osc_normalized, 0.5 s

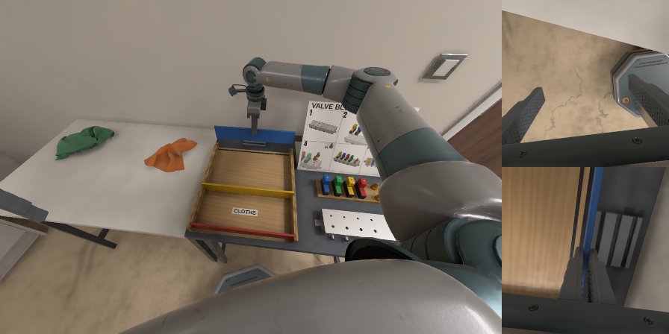R 704 -202 120, 2 -1 -100, 93 -38 2, 8. L 396 467 263, 0 0 -100, 0 -100 0, 128. Base. Head -16 52. Camera 127 -19 627, 59 -17 -79, -27 -96 0

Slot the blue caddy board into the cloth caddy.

[-0.066, 0.034, -0.095, -0.001, 0.022, -0.001, 0.89, 0.000, 0.000, 0.000, 0.000, 0.000, 0.000, -1.00, 0.000, 0.000, 0.000, 0.000, 0.000]
